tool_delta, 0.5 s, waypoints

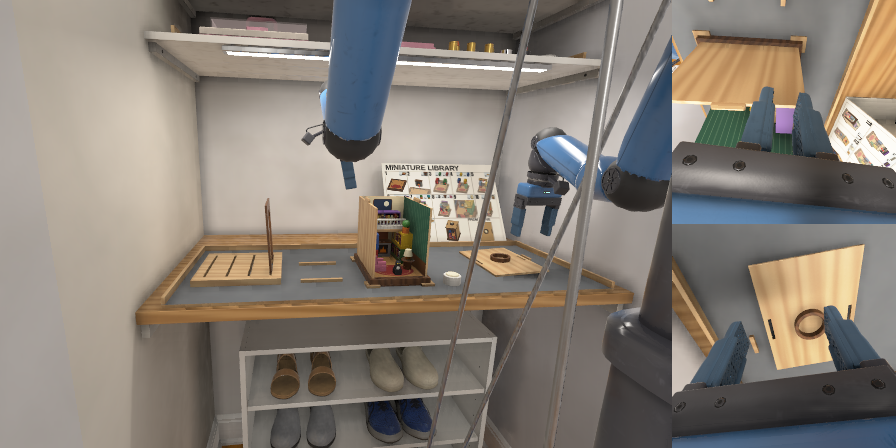R 514 208 896, -1 100 8, -99 0 -15, 76. L 40 99 923, 20 98 4, -1 -4 100, 22. Base. Camera 328, 1 22 98, 100 -2 0

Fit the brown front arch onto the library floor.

R500500500500500500499 L576491486485488436497
